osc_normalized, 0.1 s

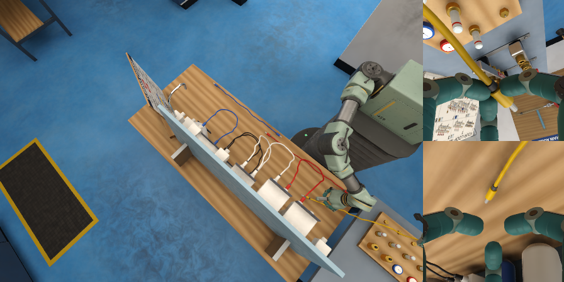R 492 46 118, 13 -27 -95, 97 22 7, 24, tips 0 -20 132, 18 10 132, -17 10 132. L 411 440 301, 7 67 -74, -100 3 -6, 7, tips 0 15 133, 7 -7 132, -5 -9 131. Base. Camera 910 -278 1301, -20 -26 -94, -69 72 -5

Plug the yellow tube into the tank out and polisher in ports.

[0.009, -0.015, -0.046, 0.021, 0.007, 0.021, 0.66, 0.000, 0.000, 0.000, 0.000, 0.000, 0.000, 0.000, 0.000, 0.000, 0.000, 0.000, 0.000, 0.000, 0.000, 0.000, 1.00, 0.000, 0.000, 0.000, 0.000, 0.000, 0.000, 0.000, 0.000, 0.000, 0.000, 0.000, 0.000]
